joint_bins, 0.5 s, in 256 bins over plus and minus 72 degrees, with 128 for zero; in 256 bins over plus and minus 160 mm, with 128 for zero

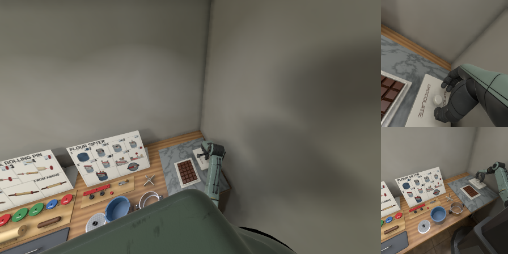R joints -55 9 98 12 -72 -19, 350 483 91, 0 0 -100, 28 96 0, 55, tips 19 19 149, 30 93 150, 8 93 150, -13 48 80. Torso joints 796. Base. Head 67 47. Camera 60 73 916, 26 62 -74, 92 -38 0

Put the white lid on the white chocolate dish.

128 128 126 128 130 128 97 128 130 128 128 127 128 128 126 128 128 128 129 128 128 128 128 128 128
